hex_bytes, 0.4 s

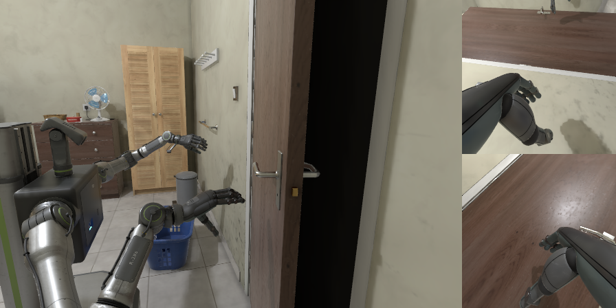R -15 381 777, 72 62 32, 54 -79 30, 114, tips 18 -13 147, 25 124 148, 5 125 149, -15 125 145, -33 123 122. L -196 335 1633, 83 53 19, -46 43 78, 76, tips 17 -9 148, 25 -103 149, 5 -102 149, -15 -103 145, -32 -105 130. Camera 1209, 0 21 98, 100 0 0

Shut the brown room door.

5607109557856F49500008008008008008008008008008008008008008008008005F15A572C90D76E773564800800800800800800800800800800800800800800800
